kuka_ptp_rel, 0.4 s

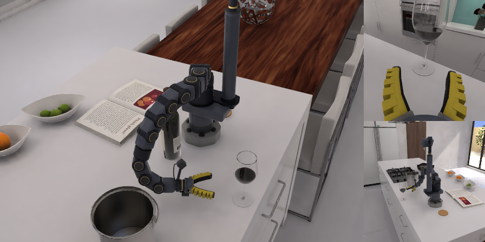R joints -23 29 22 16 40 35 18, 312 187 78, -51 86 -8, 86 51 0, 63. Camera 1145 570 1088, -68 -39 -62, -48 88 -3

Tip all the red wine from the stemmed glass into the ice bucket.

PTP_REL {A1 -0.74, A2 -0.05, A3 -0.24, A4 0.49, A5 0.88, A6 -0.60, A7 -0.78}
GRIP(62.1)
